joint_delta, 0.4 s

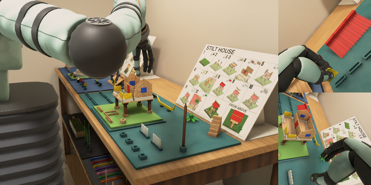R joints 41 70 -30 132 92 -83 51, 410 -191 228, 1 1 -100, 80 60 1, 40, tips 13 13 104, 18 66 105, 3 65 106. L joints 30 68 -43 108 52 -62 70, 494 322 72, 5 0 -100, -100 1 -5, 0, tips 13 -33 104, 18 -44 105, 3 -43 105. Torso joints 302. Base. Camera 77 -902 388, 40 87 -28, 91 -41 0

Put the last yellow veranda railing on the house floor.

R499500500500499500500501t500500500i500500500m500500500 L519507496588516405589500t501492498i499504498m500504498 B500500500
